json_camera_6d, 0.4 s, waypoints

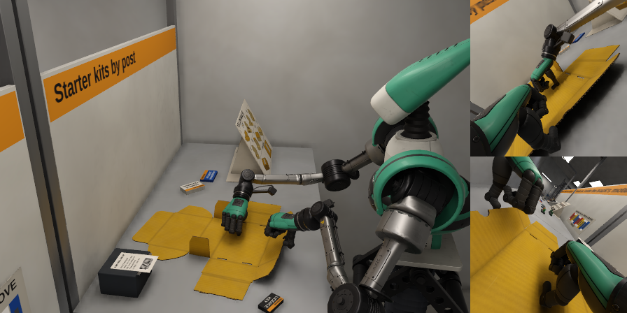R 5 277 1421, -12 99 2, -26 -1 -97, 7, tips 13 17 106, 20 35 72, 6 44 74, -10 40 66, -21 39 60. L 128 265 1350, -26 81 52, 78 50 -38, 11, tips 17 -13 108, 20 -35 72, 6 -43 74, -10 -40 66, -21 -39 60. Base. Camera 809, 0 -92 -38
{"right": {"position": [0.005, 0.277, 1.421], "rotation": [0.959, 0.121, -0.258, -0.259, -0.008, -0.966], "gripper": 0.007, "thumb": [0.013, 0.017, 0.106], "index": [0.020, 0.035, 0.072], "middle": [0.006, 0.044, 0.074], "ring": [-0.010, 0.040, 0.066], "little": [-0.021, 0.039, 0.060]}, "left": {"position": [0.128, 0.265, 1.350], "rotation": [0.573, -0.307, 0.760, 0.777, 0.500, -0.383], "gripper": 0.011, "thumb": [0.017, -0.013, 0.108], "index": [0.020, -0.035, 0.072], "middle": [0.006, -0.043, 0.074], "ring": [-0.010, -0.040, 0.066], "little": [-0.021, -0.039, 0.060]}, "base": [0.000, 0.000, 0.000]}

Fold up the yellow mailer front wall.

{"right": {"position": [0.007, 0.289, 1.425], "rotation": [0.958, 0.106, -0.266, -0.264, -0.037, -0.964], "gripper": 0.008, "thumb": [0.016, 0.016, 0.107], "index": [0.020, 0.035, 0.072], "middle": [0.006, 0.044, 0.074], "ring": [-0.010, 0.040, 0.066], "little": [-0.021, 0.038, 0.059]}, "left": {"position": [0.107, 0.255, 1.349], "rotation": [0.590, -0.302, 0.749, 0.753, 0.541, -0.375], "gripper": 0.008, "thumb": [0.016, -0.016, 0.108], "index": [0.020, -0.035, 0.073], "middle": [0.006, -0.043, 0.074], "ring": [-0.010, -0.040, 0.066], "little": [-0.021, -0.039, 0.060]}, "base": [0.000, 0.000, 0.000]}
